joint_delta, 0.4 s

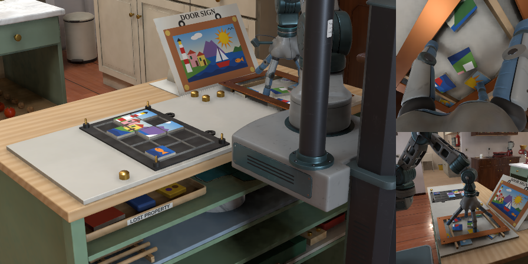R joints 50 -16 35 104 1 40 57, 496 -353 843, 1 -1 -100, -3 -100 1, 134, tips 0 -81 164, 124 0 138, 0 73 165, -124 0 138. Torso joints 589. Base. Camera -838 1086 1493, 72 -58 -38, -64 -77 -2

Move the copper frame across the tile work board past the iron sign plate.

R500503503495489508503526t500460477i500500500m500558466r500500500 B500500500
